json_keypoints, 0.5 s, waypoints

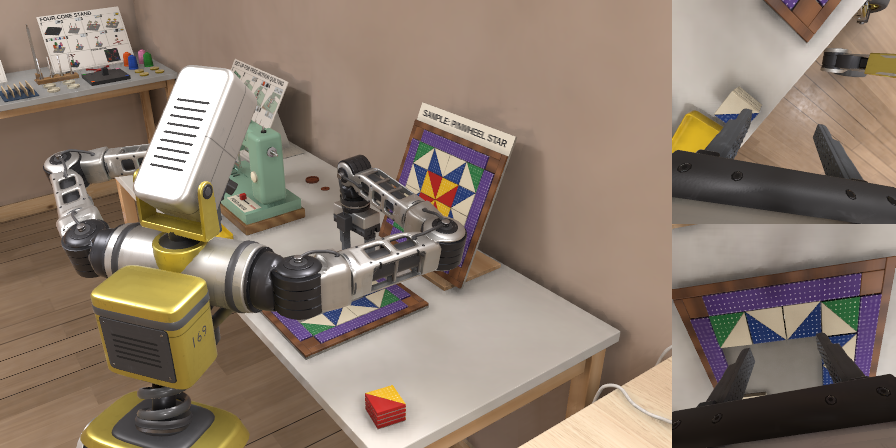R 440 -180 871, 0 0 -100, -51 -86 0, 74. L 369 180 902, 0 0 -100, -99 17 0, 74. Base. Camera -831 -671 1658, 82 35 -46, 37 -93 -4
{"right": {"points": [440.0, -179.1, 991.2, 463.8, -139.1, 871.1, 416.2, -220.1, 871.4]}, "left": {"points": [368.8, 180.5, 1022.0, 322.8, 188.3, 901.9, 415.5, 172.7, 902.2]}, "base": [0.0, 0.0, 0.000]}

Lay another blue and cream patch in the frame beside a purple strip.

{"right": {"points": [412.7, -200.9, 992.5, 431.4, -158.5, 872.2, 393.3, -244.4, 872.8]}, "left": {"points": [369.7, 181.3, 1022.1, 322.8, 189.3, 902.3, 415.5, 173.5, 901.9]}, "base": [0.0, -0.1, 0.000]}
